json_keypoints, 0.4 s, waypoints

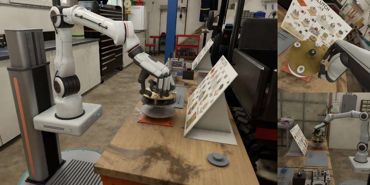R 590 -168 118, 0 0 -100, 100 -2 0, 15, tips 24 40 155, 24 92 156, 9 62 105, -14 57 94, -30 56 85. Base. Camera 718 -954 419, -23 91 -33, 97 25 1
{"arm": {"points": [590.5, -168.1, 237.8, 572.7, -167.4, 117.8, 607.9, -168.1, 117.7], "thumb": [24.0, 40.5, 154.9], "index": [24.4, 92.4, 156.2], "middle": [9.1, 61.6, 105.1], "ring": [-14.2, 57.1, 93.9], "little": [-30.3, 55.5, 84.8]}, "base": [0.0, 0.0, 0.000]}

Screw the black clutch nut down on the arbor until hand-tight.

{"arm": {"points": [590.5, -168.0, 237.8, 576.9, -167.4, 117.9, 603.7, -167.9, 117.8], "thumb": [24.0, 43.3, 154.0], "index": [25.6, 83.1, 156.3], "middle": [9.1, 61.6, 105.2], "ring": [-14.3, 57.1, 94.0], "little": [-30.1, 55.6, 84.9]}}
